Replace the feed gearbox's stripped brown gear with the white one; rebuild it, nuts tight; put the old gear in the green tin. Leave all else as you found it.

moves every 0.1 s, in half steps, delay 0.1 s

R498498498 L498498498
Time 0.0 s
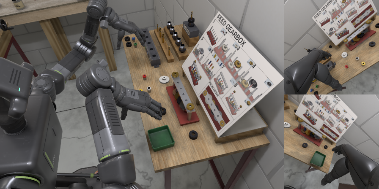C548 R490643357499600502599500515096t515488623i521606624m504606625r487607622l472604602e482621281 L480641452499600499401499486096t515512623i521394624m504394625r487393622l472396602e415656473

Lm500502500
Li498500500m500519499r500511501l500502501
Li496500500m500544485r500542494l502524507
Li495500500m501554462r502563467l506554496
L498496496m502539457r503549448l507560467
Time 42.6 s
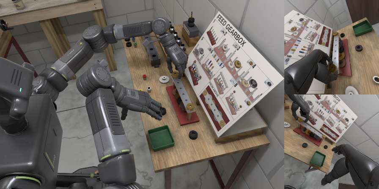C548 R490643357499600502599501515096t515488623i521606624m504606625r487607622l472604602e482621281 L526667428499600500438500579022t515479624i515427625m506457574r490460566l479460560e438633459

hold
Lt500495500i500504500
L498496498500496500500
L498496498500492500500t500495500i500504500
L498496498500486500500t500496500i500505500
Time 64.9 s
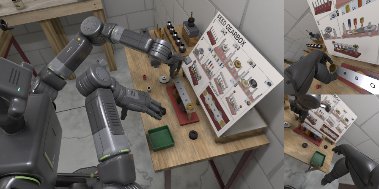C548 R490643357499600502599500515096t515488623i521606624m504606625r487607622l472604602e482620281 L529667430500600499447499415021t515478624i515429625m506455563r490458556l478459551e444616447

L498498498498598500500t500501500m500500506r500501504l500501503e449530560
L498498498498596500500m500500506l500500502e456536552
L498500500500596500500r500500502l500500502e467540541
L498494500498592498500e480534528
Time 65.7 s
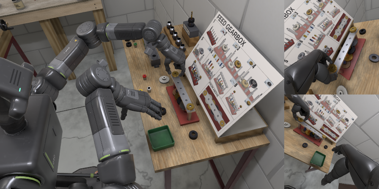C548 R490643357499600502599500515096t515488623i521606624m504606625r487607622l472604602e482621281 L527667428499600500410499544021t515479624i515428625m506456574r490460564l478461558e431629463

L498498498500588500500
L496500496500578500500
L496498496500564498500
L496498498500546498500
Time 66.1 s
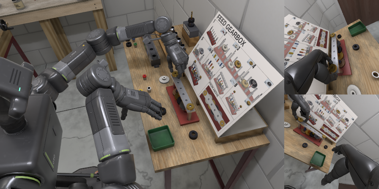C548 R490643357499600502599500515096t515488623i521606624m504606625r487607622l472604602e482621281 L526667428498600500446499584021t515479624i515428625m506456574r490460566l478461559e441636457

L498498498500528500500
L498496498500514502500
hold
hold
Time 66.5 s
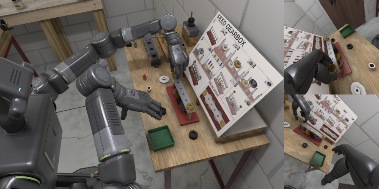C548 R490643357499600502599500515096t515488623i521606624m504606625r487607622l472604602e482620281 L525667429499600500469500595021t515479624i515428625m506456574r490460566l478461559e447636452

hold
Lt500497500i499502500
L498498498502498500500t500496500i499503500
L498498498502492500500i500503500
L498496498500486498500t500497500i500503500
L498496498500474498500t500497500i500503500e478494524
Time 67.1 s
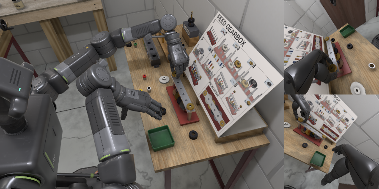C548 R490643357499600502599500515096t515488623i521606624m504606625r487607622l472604602e482620281 L525667429499600501466499594017t515475624i515430625m506456574r490460566l478461559e447636452

L498498498500460500500t500497500i500503500
L498496498500444500500t500501500i500504500
L498498498500432500500t501497499i501504499
L498496498500420500500t501491498i501508498m500500497r500500497l501500498
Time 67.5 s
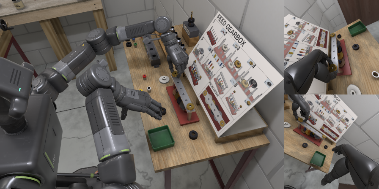C548 R490643357499600502599501515096t515488623i521606624m504606625r487607622l472604602e482621281 L526667428499600500441499581015t514474624i515432625m506456574r490460566l478461559e440635458

L498498498500414500500t502486497i502512497e458474525
L498496498500410498500t502488497m500500497r500500497l501499497e469466515
L498496498500410498500t502488497i502513497m500500497r500500497e484466503
L500498498500412500500m500500497l500500498e499468490
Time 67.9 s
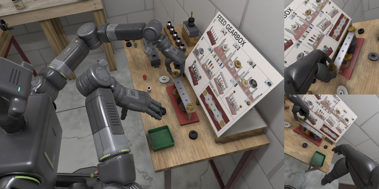C548 R490643357499600502599500515096t515488623i521606624m504606625r487607622l472604602e482620280 L527667428498600500408498540012t515472624i516433625m506456571r490460563l479461558e431630464

L500496496500412500500m500500497r500500497l500500498e516468479
L500496496500410500500i501513496m500500497l500500498e528466468
L500496498500410500500m500500497r500500497l500499498
L498498498500410500500
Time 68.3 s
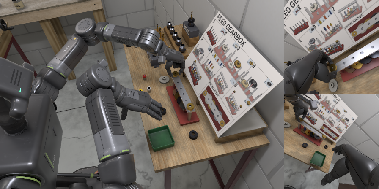C548 R490643357499600502599501515096t515488623i521606624m504606625r487607622l472604602e482621281 L528667429499600499405499468012t515472624i516434625m507456567r491460560l479460554e433623460

L500498498500410500500t502487497m500500497r499499498l500499498
L500498498500410502500e555480433
L498498498500412502500
L498496498502418500500i501511497m500499499r500499499l500499499
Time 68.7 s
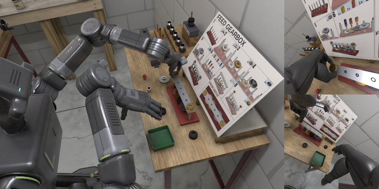C548 R490643357499600502599500515096t515488623i521606624m504606625r487607622l472604602e482621281 L529667431500600498445499417012t515473624i516435625m507456563r490459557l478459552e443619449

L498496498502426500500
L498496496500438500500
L498496496500452500500r500498499e530506453
L498498498500466500500e523500462
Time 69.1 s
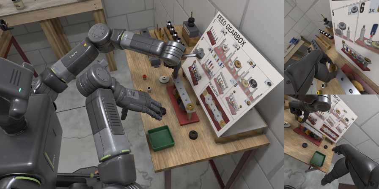C548 R490643357499600502599501515096t515488623i521606624m504606625r487607622l472604602e482621281 L529667432501600499496499400013t515472624i515434625m507455562r490458556l478458551e453619437

L498496498500480500500e512494473
L498496498500490500500e509494481
L498494498e505494488
hold
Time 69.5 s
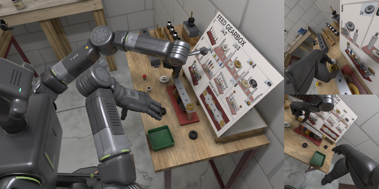C548 R490643357499600502599501515096t515488623i521606624m504606625r487607622l472604602e482621281 L528667432501600499514499401013t515472624i515434625m507455562r490457556l478458551e456618432

hold
hold
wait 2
L498494498500502500500t501494499i501506499
L498494498500504500500t500499500i500501500
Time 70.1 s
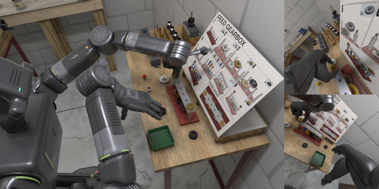C548 R490643357499600502599501515096t515488623i521606624m504606625r487607622l472604602e482620281 L528667432501600499514499401013t515472624i515434625m507455562r490457556l478458551e456618432

L498496498500508500500t500501500i500499500
L498496498500516500500t500501500i500499500
L498496498500532500500t500502500i500498500
L498498500500548500500t500503500i500498500
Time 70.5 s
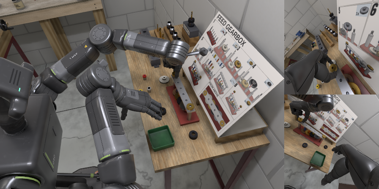C548 R490643357499600502599500515096t515488623i521606624m504606625r487607622l472604602e482620281 L529666432501600499504499400016t514474624i515431625m507455562r490457556l478458551e455617433

L498500500500564500500t500503500i500497500e464490549
L498498498500578500500t500503500i500498500m500501504r500502504l501502502
L496498498500590500500m500501506l500501503
L496496498500594498500t501502500i500499500m500500506r500502507l501502505
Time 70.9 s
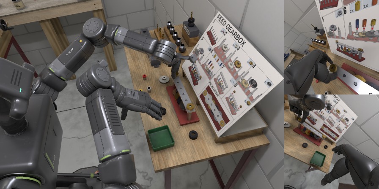C548 R490643357499600502599501515096t515488623i521606624m504606625r487607622l472604602e482621281 L529667431499600499455499411020t514477624i515429625m507456565r490458558l479459552e447615443

L496498500498596498500m500500506r500500504l500501504e445520567
L498500500498596500500m500500505r500500503e448526558
L498498498500596500500m500500502r500500502l500500502e458534550
L498498496500596500500m500500502r500500502e469536539
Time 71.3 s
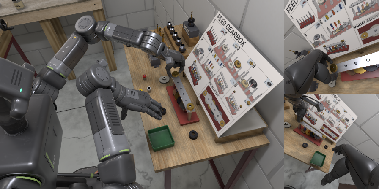C548 R490643357499600502599500515096t515488623i521606624m504606625r487607622l472604602e482621281 L528667430499600499411499454022t515478624i515428626m507456572r490459563l478460557e435619457

L498496498498592498500r500500502l500500502
L498500500498588500500
L500500500498590500500r500501501
L500500498498592500500e529548492
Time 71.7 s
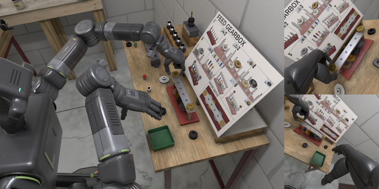C548 R490643357499600502599500515096t515488623i521606624m504606625r487607622l472604602e482621281 L527667429498600500404498529022t515479624i515428626m507456574r490459565l478460559e430627463

L498498498498590500500
L498498498500588500500
L498496496500578498500
L498498494500564498500
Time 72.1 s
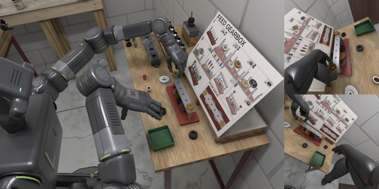C548 R490643357499600502599500515096t515488623i521606624m504606625r487607622l472604602e482621281 L526667429499600500441499581022t515479624i515428626m507456574r490460566l478460559e438635460

L496498496500546500500
L496498498500530500500
L498496498500516500500
hold
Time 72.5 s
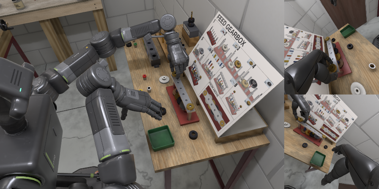C548 R490643357499600502599500515096t515488623i521606624m504606625r487607622l472604602e482621281 L525667429499600500468500595022t515479624i515428626m507456574r490460566l478460559e447636452

hold
L498498498
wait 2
L498498498502498500500t500499500i500502500
L498498498502496500500t500495500i500505500
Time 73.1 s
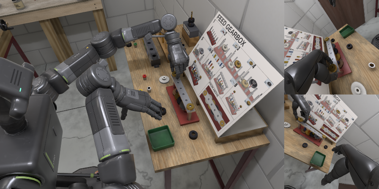C548 R490643357499600502599500515096t515488623i521606624m504606625r487607622l472604602e482621281 L525667429499600500469500595022t515479624i515428626m507456574r490460566l478460559e448636451

L498496498500492500500i500505500
L498496498500486500500t500496500i500506500e489494511
L498498498500474500500t500496500i500506500
L498498498500460500500t500498499i500503499
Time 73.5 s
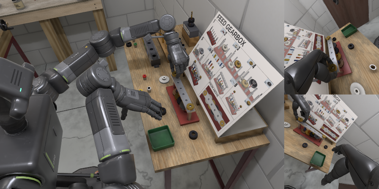C548 R490643357499600502599501515096t515488623i521606624m504606625r487607622l472604602e482621281 L525667429499600500461499592015t515474624i515432626m507456574r490460566l478460559e446636453

L498498498500444500500t501493498i501508497m500500499r500500499l501500499
L498498498500432500500t502488497i502513496m500500497r500500497l501500497
L498496498502422498500t502487497i502514496e451480534
L498496498502414498500t502487497m500500497r500500497l500500498e458472525
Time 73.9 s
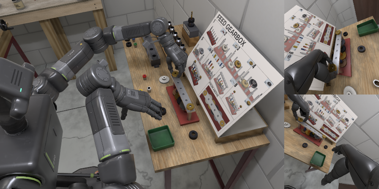C548 R490643357499600502599501515096t515488623i521606624m504606625r487607622l472604602e482621281 L526667428498600500431499572013t515473624i515434625m507456572r490460564l479460558e437635461

L498494498500410500500m500500497r500500497l500500498e469468515
L498496498498410500500m500500497l500500498e486470501
L498494498500410500500m500500497r500500497l501499498e499466490
L498494498502412500500e514466479
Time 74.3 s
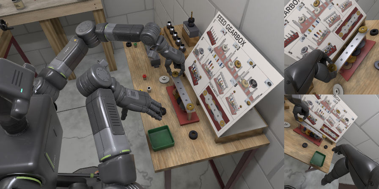C548 R490643357499600502599501515096t515488623i521606624m504606625r487607622l472604602e482621281 L528667429499600499400499509012t515472624i516434625m507456568r490460561l479460555e431629464

L498494498502410500500m500500497r500499497l500499498e528466468
L498496496500410500500e537468459
L498496496500410500500m500500497l500500498e544472450
L498494498500410500500m500499498r499499499l500499498e552476442
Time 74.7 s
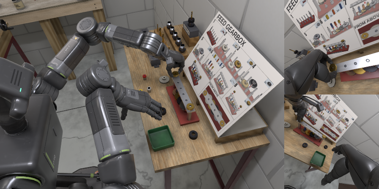C548 R490643357499600502599501515096t515488623i521606624m504606625r487607622l472604602e482621281 L529667430499600498416499446012t515472624i516434625m507456565r490459557l479459552e435622458

L498496498502410500500e555482435
L498496498502412500500e555488431
L498496498500418500500r500499499e555498431
L498496498500426500500e547506438
